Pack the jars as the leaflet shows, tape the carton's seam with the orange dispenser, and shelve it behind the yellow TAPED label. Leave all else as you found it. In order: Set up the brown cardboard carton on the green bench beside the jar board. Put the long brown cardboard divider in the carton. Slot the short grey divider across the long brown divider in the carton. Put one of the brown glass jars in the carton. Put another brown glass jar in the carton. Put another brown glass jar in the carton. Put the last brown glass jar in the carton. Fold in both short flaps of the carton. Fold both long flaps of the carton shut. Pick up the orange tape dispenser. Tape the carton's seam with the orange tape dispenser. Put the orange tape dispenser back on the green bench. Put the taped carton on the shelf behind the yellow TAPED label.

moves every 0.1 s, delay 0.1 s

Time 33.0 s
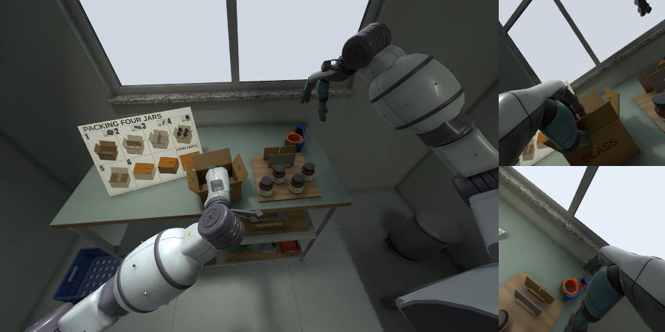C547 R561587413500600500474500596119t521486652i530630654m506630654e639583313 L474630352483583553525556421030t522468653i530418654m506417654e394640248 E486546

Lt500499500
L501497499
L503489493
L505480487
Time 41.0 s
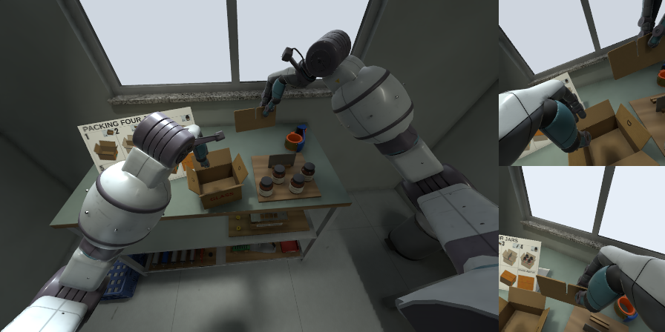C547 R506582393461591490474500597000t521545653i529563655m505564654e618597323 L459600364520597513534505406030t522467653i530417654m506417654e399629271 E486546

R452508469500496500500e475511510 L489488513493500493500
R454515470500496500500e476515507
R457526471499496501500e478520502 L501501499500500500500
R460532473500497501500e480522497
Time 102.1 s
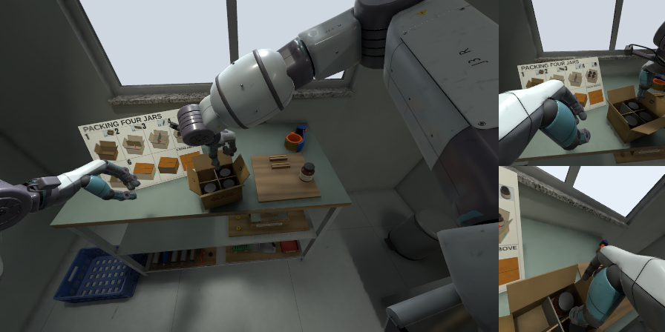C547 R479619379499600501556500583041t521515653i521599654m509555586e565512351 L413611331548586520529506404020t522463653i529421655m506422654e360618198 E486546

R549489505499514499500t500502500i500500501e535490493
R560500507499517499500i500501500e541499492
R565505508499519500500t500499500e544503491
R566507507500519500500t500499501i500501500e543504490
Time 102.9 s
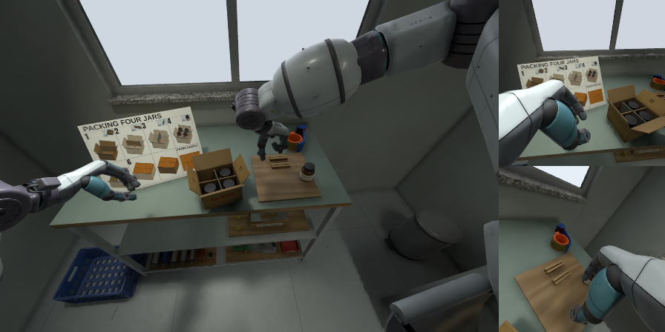C547 R529620385499600501589501546041t521516653i521600655m509554593e601513342 L412611332548586520529506404020t522463653i529421655m506422654e360618198 E486546

R567511504499519499500t500498500i500502500e544520484
R566508506500519499500i500502500e547526481
R565506507500519499500t500498500i500502500
R556505506500517499500
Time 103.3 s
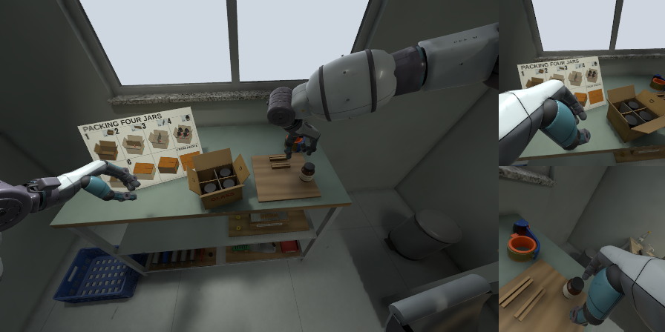C547 R556623388499600500598501519044t521514653i521602655m509554593e620521333 L412610331548586520529506404020t522463653i529421655m506422654e360618197 E486546

R532505502500510499500
R509501501
hold
R498500500
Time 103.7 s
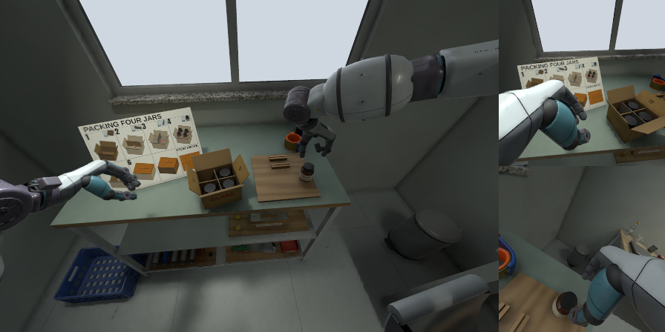C547 R565624389499600500599500510045t521513653i521603655m509554593e625523331 L413611331548586519529506404020t522463653i529421655m506422654e360618198 E486546

hold
hold
R501499499
hold
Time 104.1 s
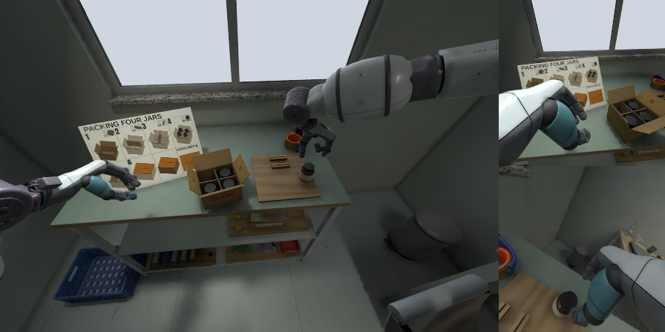C547 R565624388500600500599500510045t521513653i521603655m509554593e625523331 L412611331548586519529506404020t522463653i529421655m506422654e360618198 E486546

R499499500
hold
hold
R500515500t500501500
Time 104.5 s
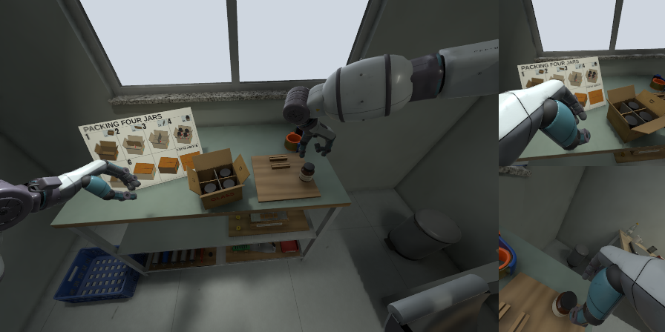C547 R565624388500600500599500510045t521513653i521603655m509554593e625522331 L412611331548586519529506404020t522463653i529421655m506422654e360618198 E486546

R500529500t500503500i500498500
R500536500t501507500i501493500m500500497
R500531500t500503500i500498500m499500500e499523505
R500525500t500502500i500498500e501521503
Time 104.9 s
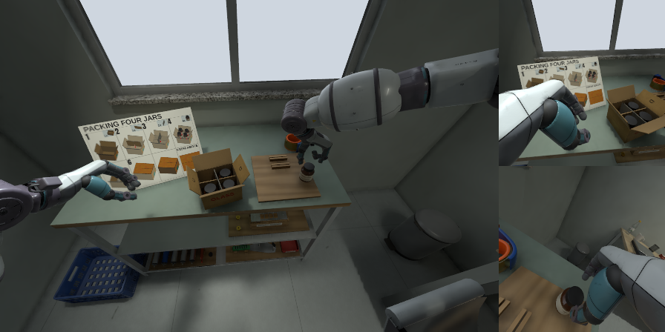C547 R565636388500600500599500510038t522518653i522598655m509554591e623529333 L412611331548586519529506404020t522463653i529421655m506422654e360618197 E486546

R501518499t500506499i500495499m500500499
R500506501t500502500i500496500m500500501
Rt500505500i500494500
Rt500506500i501493500
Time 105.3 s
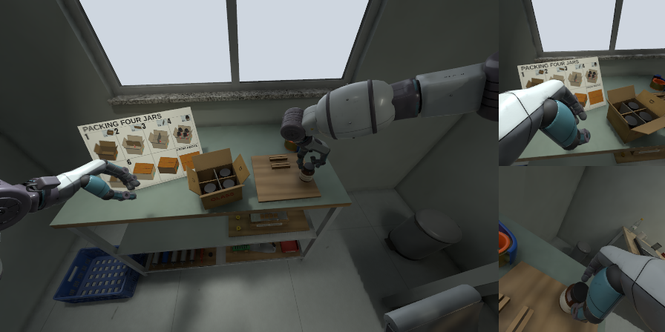C547 R565641388500600500599500510033t522521653i522595655m508554593e623533334 L413610331548586519529506404020t522463653i529421655m506422654e360618198 E486546

Rt500509500i501490500
Rt500510500i500495500
Rt500498500i500499500
Rt500502499i500496499m500500499
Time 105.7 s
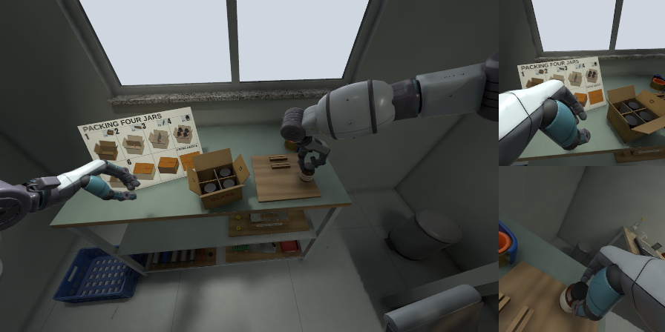C547 R565641388500600500599500510025t521526653i522589655m508554593e623532334 L413611331548586519529506404020t522463653i529421655m506422654e360618197 E486546

Rt501507498i501490498m500499496
Rt501513497i502486497
Rm500500496
Rt501513498i502486498m500500496
R500498500m501500496
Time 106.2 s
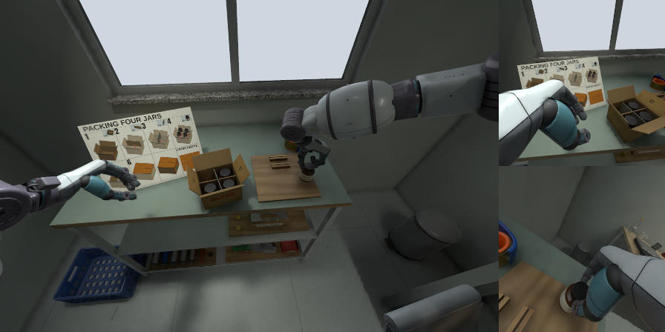C547 R565641388500600500599500510022t522527653i523587654m508554589e623533334 L413611331548586519529506404020t522463653i529421655m506422654e360618197 E486546

R500487500m501500496
R500472500m500500496
R500453500
R497442499m500500496
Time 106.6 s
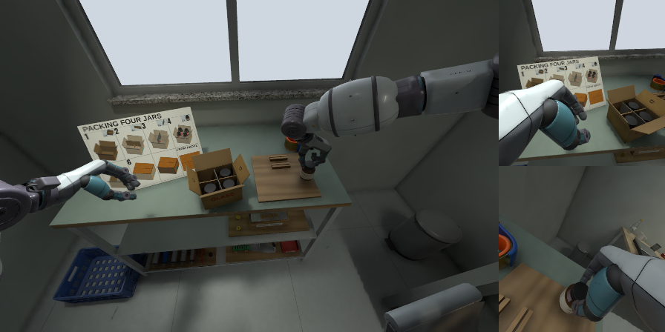C547 R565630388500600501599500510023t522527653i523587655m509554583e626529331 L413610331548586519529506404020t522463653i529421655m506422654e360618197 E486546

R486446497499498500500e499476496
R473459496499494500500e489478503
R457474495499490499500m500501498e478483512
R445483494500487499500e469487518
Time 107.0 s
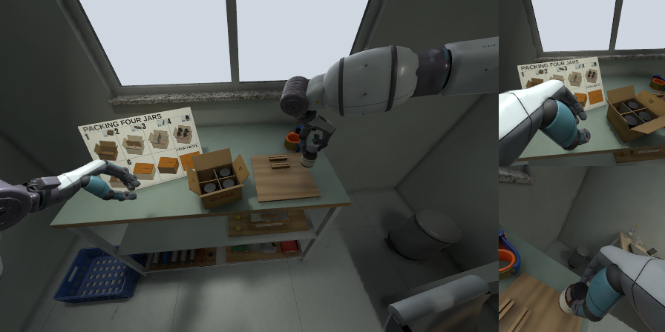C547 R557614387499600500599501516023t522527653i523587655m509554580e622520332 L412611332548586520528506404020t522463653i529421655m506422654e360618198 E486546

R439490493500485500500e463490521
R438490493500485500500e460489520
R438491492500485500500e458490520
R438492491500485501500e457491518
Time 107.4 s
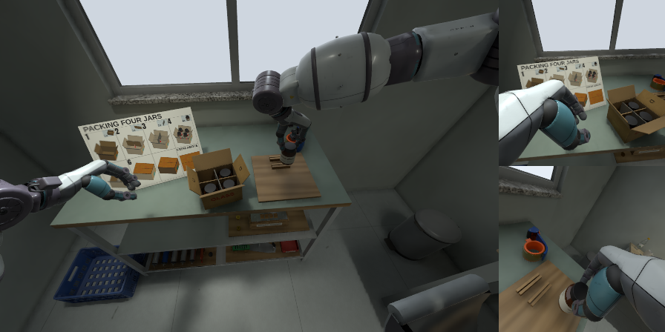C547 R529608383500600501592499539023t522527653i523587655m509555579e605516341 L412611332547586519528506404020t522463653i529421655m506422654e360618198 E486546

R438495491499485501500e457494517
R438490493500485501500e456492514
R439493492500485500500e455494513
R438491492500485501500e455494510
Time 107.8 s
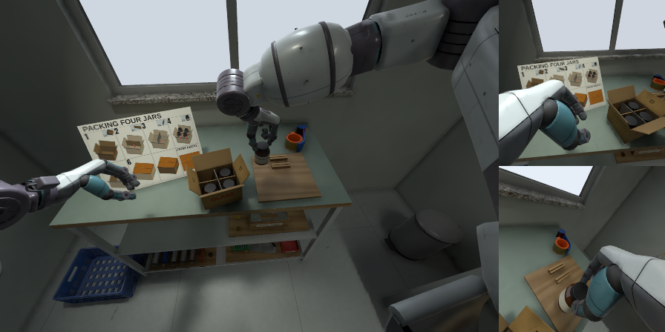C547 R503605379501600500581500558023t522527653i523587655m509555579e586512346 L413610331547586519529506404020t522463653i529421655m506422654e360618197 E486546

R438491492500485501500e455494508
R438491492500485501500e455494506
R440494492500485501500e455497505
R441494494500485501500e458498503
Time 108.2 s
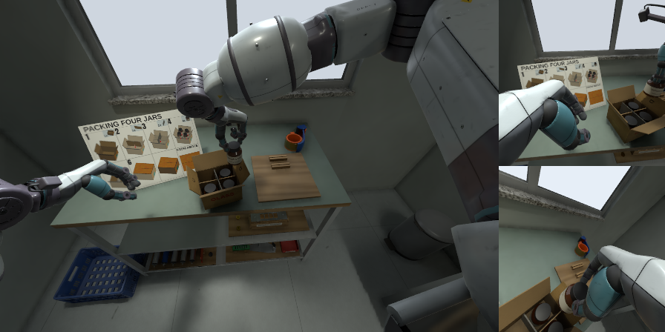C547 R480603376501600500569500573023t522527653i523587655m509555579e566511350 L412611331548586519528506404020t522463653i529421655m506422654e360618198 E486546

R447500493500486501500e462501503
R456507493500488501500e467505503
R472522495501493501500e476514504
R486528499e485517503
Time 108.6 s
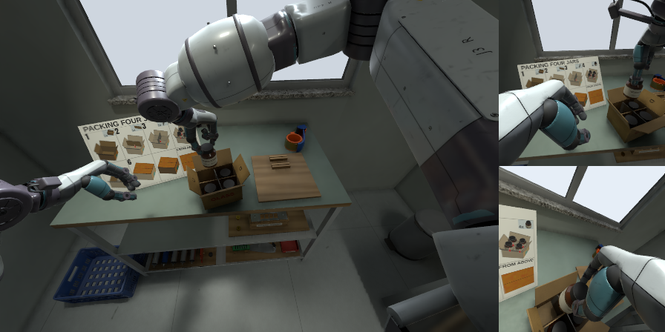C547 R459604372501600499554500584023t522527653i523587655m509555579e551512350 L413611331548586519529505404020t522463653i529421655m506422654e360617197 E486546

R497524500e493513503
hold
hold
R500496500
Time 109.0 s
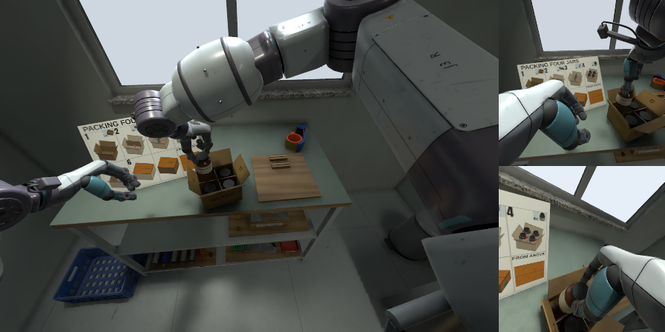C547 R457612372500600500553500585023t522527653i523587655m509555579e549516351 L413610331548586519529506404020t522463653i529421655m506422654e360618197 E486546

hold
hold
R500500501
R500500500
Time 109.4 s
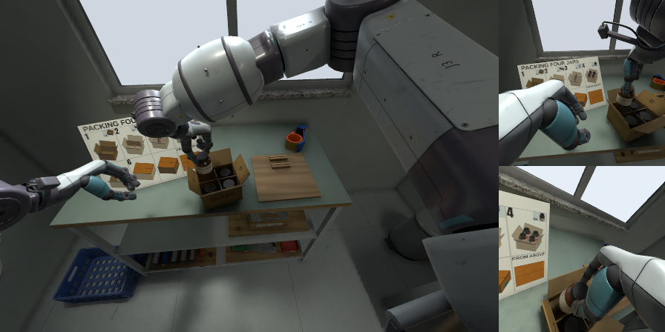C547 R457612372500600500553500585023t522527653i523587655m509555579e549516351 L413610331548586519529506404020t522463653i529421655m506422654e360618197 E486546

hold
hold
R500499500
hold
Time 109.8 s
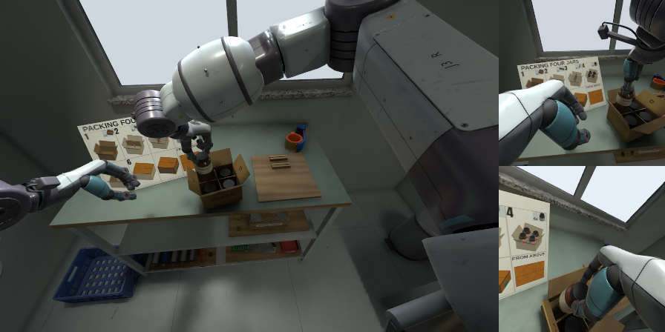C547 R457612372500600500553500585023t522527653i523587655m509555579e549516351 L413610331548586519529506404020t522463653i529421655m506422654e360618197 E486546

R499505501
R499514501499499499500
R499520501
R499519501
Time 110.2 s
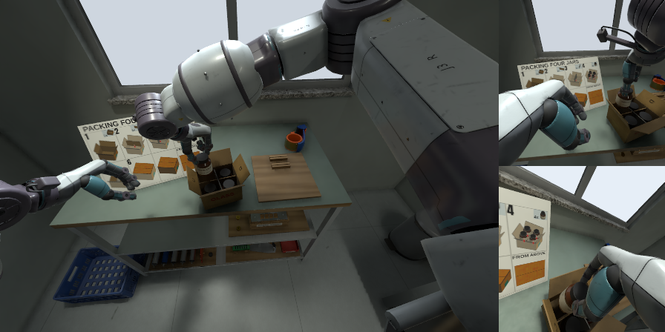C547 R457616373501600499553500585023t522527653i523587655m509555579e547519352 L413610331548586519529506404020t522463653i529421655m506422654e360618197 E486546

R499520501
R500524501
R501528501
R501532500
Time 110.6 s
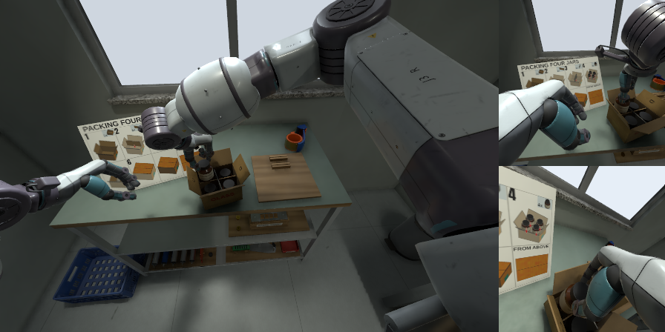C547 R456626373501600499553500585023t522527653i523587655m509555579e545526353 L413610331548586519529506404020t522463653i529421655m506422654e360618197 E486546

R501530500
R501525499
R500518499
R499514499
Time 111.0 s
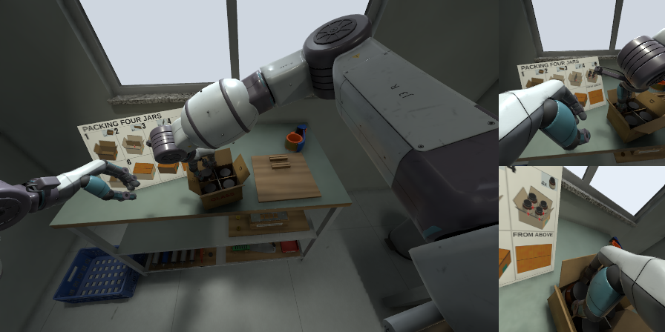C547 R457639373501600499553500585023t522527653i522586655m509555579e544532354 L413610331548586519529506404020t522463653i529421655m506422654e360618197 E486546

R499510501
hold
hold
R499505502
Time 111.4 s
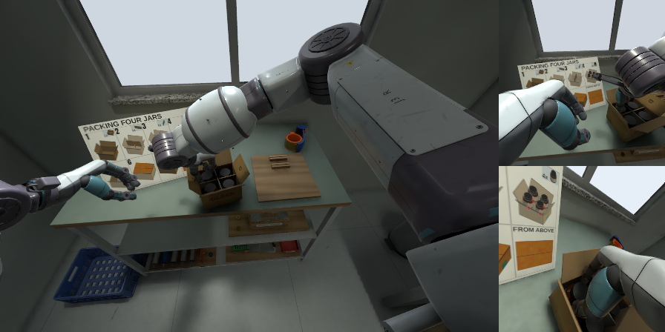C546 R456640373501600501553499585023t522527653i522586655m509555579e542534354 L412610331548586520529506404020t522463653i529421655m506422654e360618198 E486546

hold
R500502502
R500499501
R500498501
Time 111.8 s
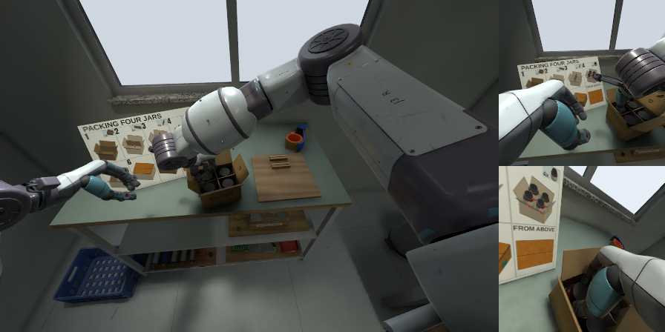C547 R457641373501600500553499585023t522526653i522586655m509555579e543534354 L413610331548586519529506404020t522463653i529421655m506422654e360618197 E486546

hold
hold
Rt501507499i501494499
Rt501500500i500499500
